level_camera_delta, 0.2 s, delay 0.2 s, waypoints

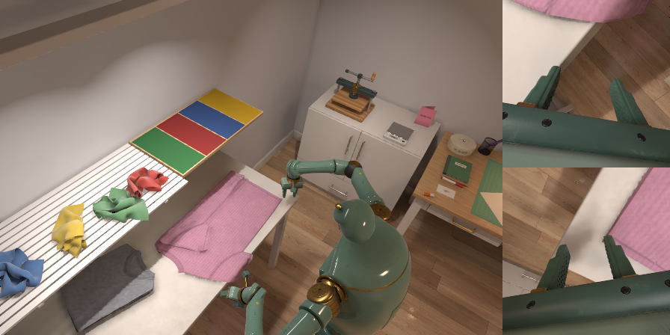R 320 1451 1267, 0 100 -1, -99 0 -17, 47. L 24 1490 699, -45 82 34, 87 49 -3, 67. Base. Camera 2302, 5 70 71, 100 -8 0

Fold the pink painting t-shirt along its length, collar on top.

R478526516501500501503 L506530510524492516500 B500500500
